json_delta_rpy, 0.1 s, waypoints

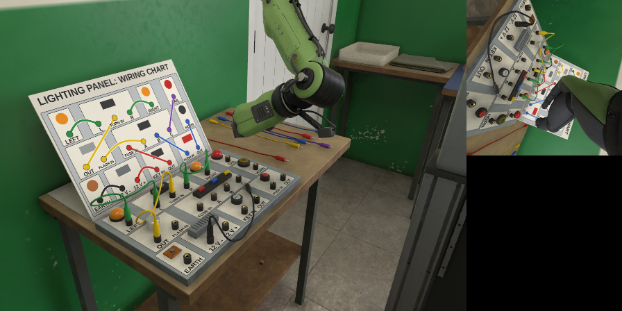R 105 -471 1008, -61 -60 -52, 78 -57 -25, 12, tips 15 28 125, 15 66 125, 6 43 74, -10 40 66. Camera 707 -44 1332, -70 -54 -47, -62 79 1

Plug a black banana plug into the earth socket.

{"arm": {"position": {"x": 0.0, "y": 0.0, "z": -40.0}, "rotation": {"roll": -0.6, "pitch": 0.0, "yaw": -0.2}, "thumb": {"thumb_x": -0.1, "thumb_y": 0.1, "thumb_z": 0.0}, "index": {"index_x": -0.5, "index_y": -0.4, "index_z": -0.1}, "middle": {"middle_x": 0.8, "middle_y": 0.5, "middle_z": -0.7}, "ring": {"ring_x": 0.0, "ring_y": 0.0, "ring_z": -0.5}}}
